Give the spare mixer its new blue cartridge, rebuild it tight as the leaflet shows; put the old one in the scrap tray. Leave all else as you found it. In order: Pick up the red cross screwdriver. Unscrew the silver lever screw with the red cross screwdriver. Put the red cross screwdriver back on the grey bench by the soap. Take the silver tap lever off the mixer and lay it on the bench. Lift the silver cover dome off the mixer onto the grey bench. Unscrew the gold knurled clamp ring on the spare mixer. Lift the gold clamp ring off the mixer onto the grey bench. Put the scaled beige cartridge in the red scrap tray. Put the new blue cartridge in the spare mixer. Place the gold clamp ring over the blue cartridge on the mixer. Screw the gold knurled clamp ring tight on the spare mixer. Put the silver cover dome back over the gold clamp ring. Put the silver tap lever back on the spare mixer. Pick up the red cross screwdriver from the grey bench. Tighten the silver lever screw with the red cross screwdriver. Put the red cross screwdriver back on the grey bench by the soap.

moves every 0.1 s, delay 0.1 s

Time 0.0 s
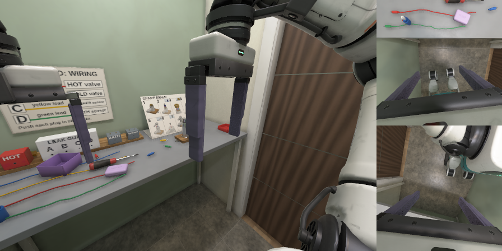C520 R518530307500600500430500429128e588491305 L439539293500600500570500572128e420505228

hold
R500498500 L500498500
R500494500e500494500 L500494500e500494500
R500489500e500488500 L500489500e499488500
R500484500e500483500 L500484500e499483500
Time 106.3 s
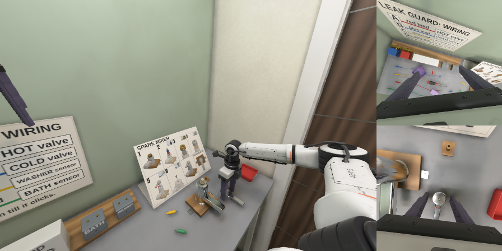C520 R552635372500600500575500567070e604550320 L403526303484595527541481589128e415503221

R492470498500509500500
R487463497500515500500
R482458496500521500500
R478457494499525500500
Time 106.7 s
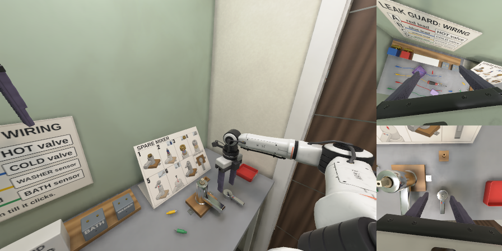C520 R546618371500600501588500548070e604549321 L403526303484595527541481589128e415503221

R475459493499526500500
R472464492500526499500
R466474491500526499500
R462484490499525500500
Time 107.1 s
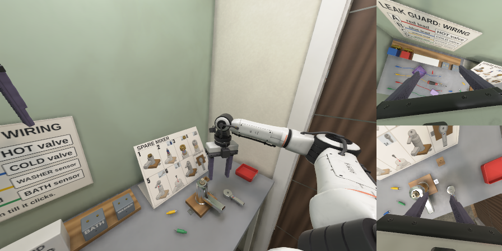C520 R536604368501600501599499514070e599545325 L403526303484595527541482589128e415503221

R464496490499522500500
R468507492500518500500
R478517494500512501500
R487523496500507501500
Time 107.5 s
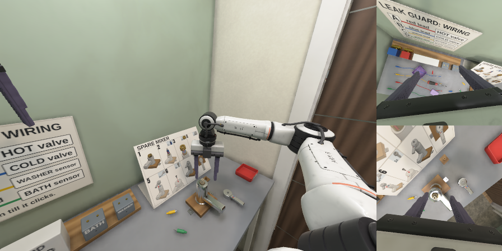C520 R520605363501600500598499482070e589540332 L403526303484595527541482589128e415503221

R494523498
R498521499
R499515500
R500508500
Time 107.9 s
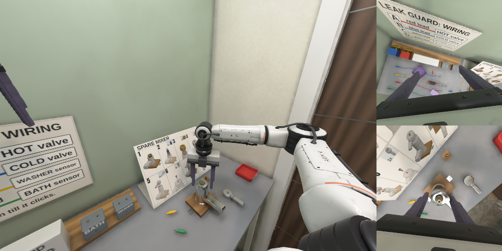C520 R519613362501600500598499480070e587541333 L403526303484595527541481589128e415503221

R500503500
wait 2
R500500501500500500473
hold
R500500500
hold
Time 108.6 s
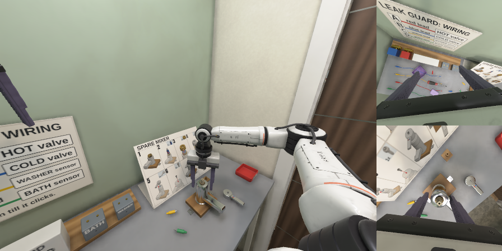C520 R518614363501600500598499480070e587541333 L403526303484595527541481589128e415503221

hold
hold
hold
hold
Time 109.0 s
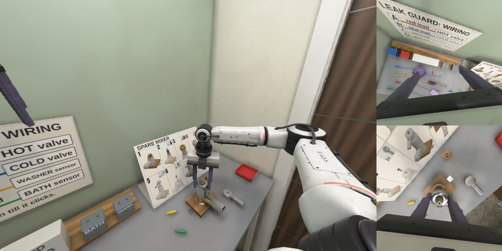C520 R518614363501600500598499480052e587541333 L403526303484595527541481589128e415503221

hold
R500500501
R501499501
R501497502
R500493502
R500486501
R500481502
R500477502
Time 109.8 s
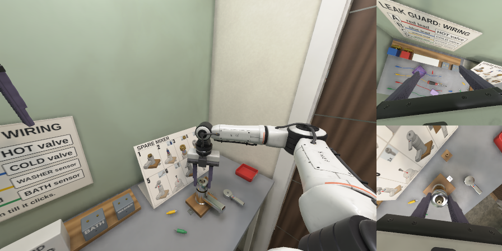C520 R519610363501600500598500480052e587540333 L403526303484595527541481589128e415503221

R500475501500501500500
R501477495500502500500
R501481487500503500500
R501489475500506500500
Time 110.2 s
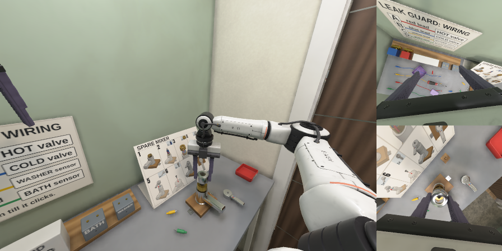C520 R519601362500600501598500478052e588539333 L403526303484595527541481589128e415503221

R501497465500509500500
R502509461499511500500
R503520461499512500500
R503531466499512500500
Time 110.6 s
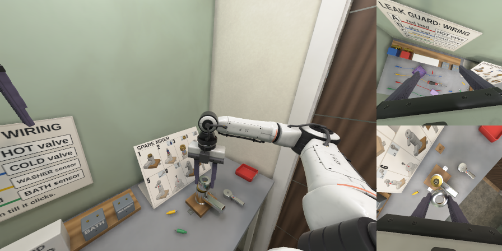C520 R519600349500600501594500466052e592541330 L403526303484595527541481589128e415503221

R503539471499512500500
R503544475499513500500
R502545478499513500500
R501543483499510500500
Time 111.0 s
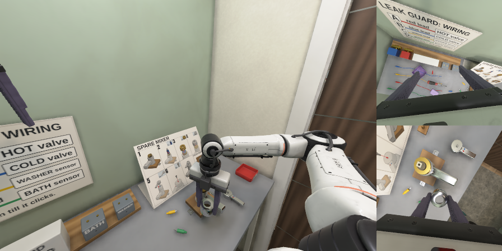C520 R521616335501600501586500448052e595545328 L403526303484595527541481589128e415503221

R500538488500508501500
R500530493500505501500
R500521495500502500500
R500512498
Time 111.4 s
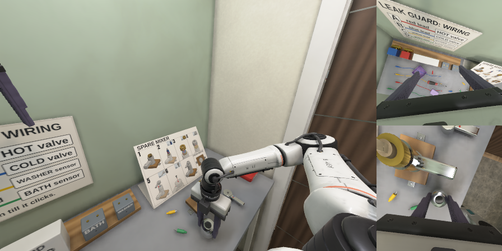C520 R521633329501600500578499438052e594547329 L403526303484595527541481589128e415503221

R500506500
hold
hold
hold
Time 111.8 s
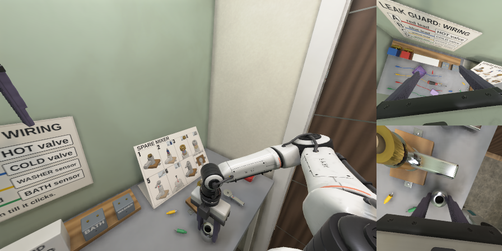C520 R521636329501600500578499437052e593547330 L403526303484595527541481589128e415503221

R500502500500500500514
R500502500500500500507
hold
hold
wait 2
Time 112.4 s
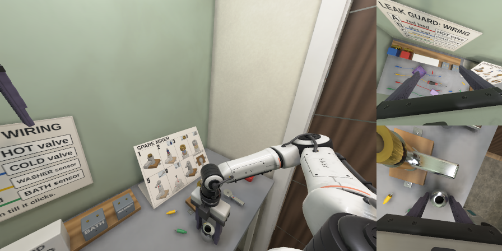C520 R521637329501600500578499437059e592547330 L403526303484595527541481589128e415503221

R500497500
R500494501
R500489501500501500500
R500482501500502500500
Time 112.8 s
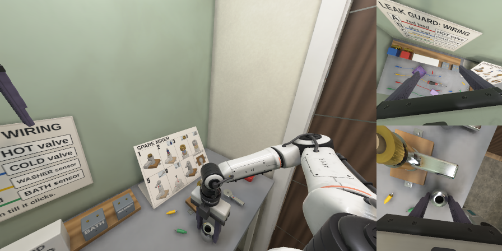C520 R521635329501600500578499437059e593547330 L403526303484595527541481589128e415503221

R500474505500505500500
R500467510500511500500
R500462515500517500500
R499458520500522500500
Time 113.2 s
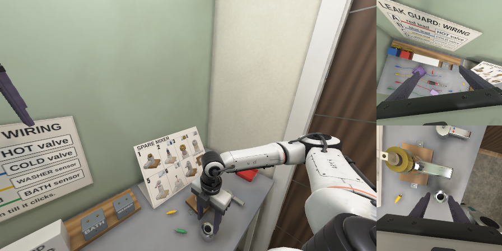C520 R521622332500600500569500428059e596546328 L403526303484595527541481589128e415503221

R499458524500526500500
R499462527499528499500
R498471532499529499500e490489507 Le501500500
R497481538500528500500
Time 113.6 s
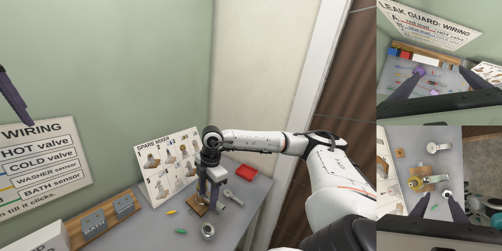C520 R521605343500600499535499406059e593542329 L403526303484595527541481589128e415503221

R497491540501526500500
R498502537501522499500
R498512529501516499500
R499521518501510500500
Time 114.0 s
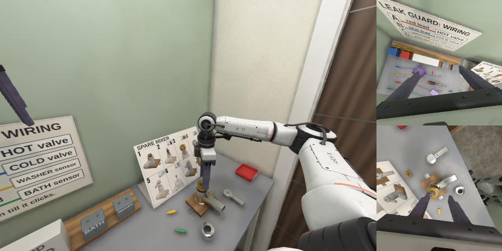C520 R520602359501600499498499400059e588540332 L403526303484595527541481589128e415503221

R499524509501505500500
R500522503
R500517500
R499511498
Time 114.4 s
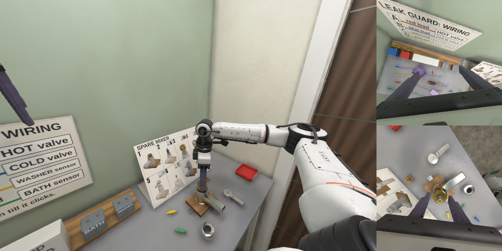C520 R519611363501600500492500400059e587541333 L403526303484595527541481589128e415503221

R499505499
R500502500
hold
hold
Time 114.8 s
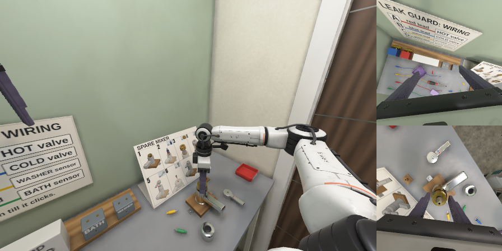C520 R519614363501600500492500400059e587542333 L403526303484595527541481589128e415503221

hold
R500500500500500500475
hold
hold
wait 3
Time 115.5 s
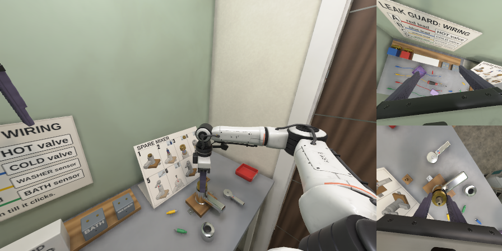C520 R519614362501600500492500400045e587542333 L403526303484595527541481589128e415503221

hold
R499500500
R499500500500494500500
R499500500500483500500
R499500500500469500500
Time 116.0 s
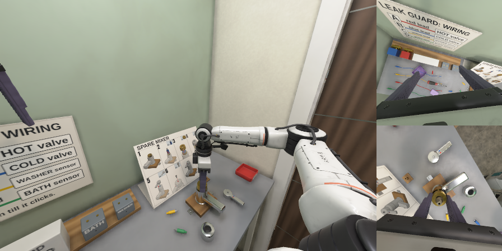C520 R519614362501600500503500400045e587542333 L403526303484595527541481589128e415503221

R499500500500456500500e499497500
R499500500500448500500e499496500
R500501500500446500500
R500501500500447500500
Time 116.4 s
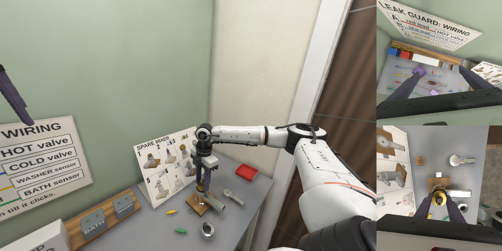C520 R519614363501600500563500422045e587541333 L403526303484595527541481589128e415503221

R500501500500447500500
R499501500500446500500
R499500500500446500500
R500500500500446500500e499498500
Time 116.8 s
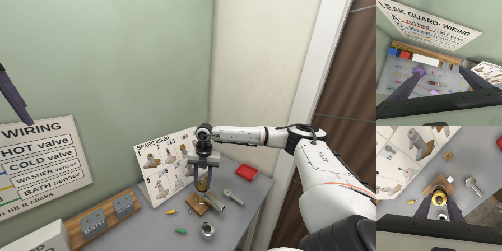C520 R518614363500600501600500493045e587541333 L403526303484595527541481589128e416503221

R500500500500446500500e499497500
R500500500500446500500
R500501500500447500500
R500501500500447500500
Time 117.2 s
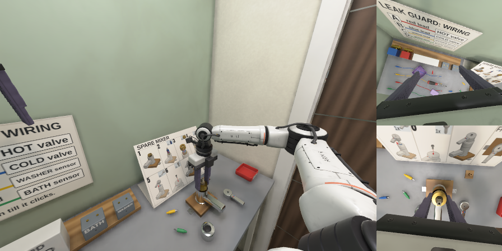C520 R518613363500600501572500569045e587541333 L403526303484595527541481589128e416503221

R500501500500446500500
R500501500500446500500
R500501500500446500500e500498500
R500501500500446500500e500497500
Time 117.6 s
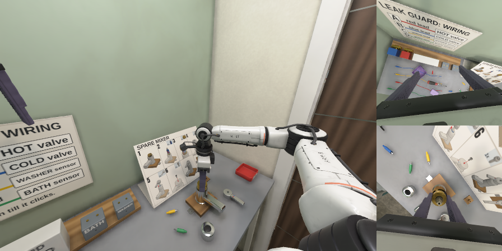C520 R518613362499600500498500600045e587542333 L403526303484595527541481589128e416503221

R500501501500447500500
R500501501500447500500
R500501500500446500500
R500500500500446500500
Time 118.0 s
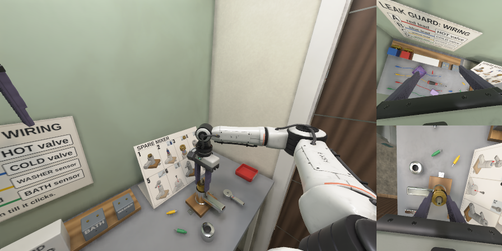C520 R518614362499600500425500567045e587542333 L403526303484595527541481589128e415503221

R500500500500446500500
R499500500500446500500e499498500
R499500500500447500500e499497500
R499500500500447500500e500499500
